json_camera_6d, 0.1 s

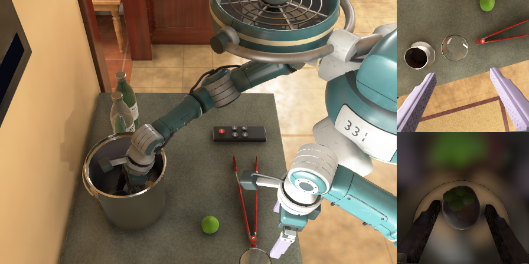R -199 180 1047, -37 71 60, -31 -71 64, 66. L 150 185 758, -6 58 81, 18 -80 58, 80. Camera 946, 0 -65 -76
{"right": {"position": [-0.199, 0.180, 1.047], "rotation": [-0.875, -0.045, -0.481, -0.313, -0.706, 0.636], "gripper": 0.066}, "left": {"position": [0.150, 0.185, 0.758], "rotation": [-0.982, -0.183, 0.056, 0.181, -0.796, 0.578], "gripper": 0.080}}

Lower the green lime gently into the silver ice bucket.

{"right": {"position": [-0.198, 0.173, 1.039], "rotation": [-0.875, -0.045, -0.481, -0.313, -0.706, 0.636], "gripper": 0.066}, "left": {"position": [0.150, 0.185, 0.758], "rotation": [-0.982, -0.183, 0.056, 0.181, -0.796, 0.578], "gripper": 0.080}}
